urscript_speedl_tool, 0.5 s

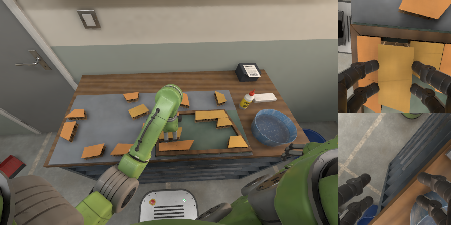R 517 595 150, 0 100 0, -69 0 72, 64, tips 18 -40 147, 18 40 147, -18 40 147, -18 -40 146. L 0 603 290, 0 100 0, -11 0 99, 43, tips 18 30 146, 18 -29 147, -18 -30 146, -18 31 146. Base. Head -3 56. Camera 703, 0 83 56, 100 0 0

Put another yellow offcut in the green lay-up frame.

speedl(in_tool([0.000, 0.000, 0.000, 0.00, 0.00, 0.00]), a=5) # right
rq_move(126) # right
set_thumb([0.000, 0.000, 0.000]) # right
set_index([0.000, 0.000, 0.000]) # right
set_middle([0.000, 0.000, 0.000]) # right
set_ring([0.000, 0.000, 0.000]) # right
speedl(in_tool([-0.002, -0.001, 0.034, 0.00, 0.00, 0.00]), a=5) # left
rq_move(198) # left
set_thumb([0.000, 0.000, 0.000]) # left
set_index([0.000, 0.000, 0.000]) # left
set_middle([0.000, 0.000, 0.000]) # left
set_ring([0.000, 0.000, 0.000]) # left
set_base([0.000, 0.000, 0.000])
set_head([0.00, 0.00])
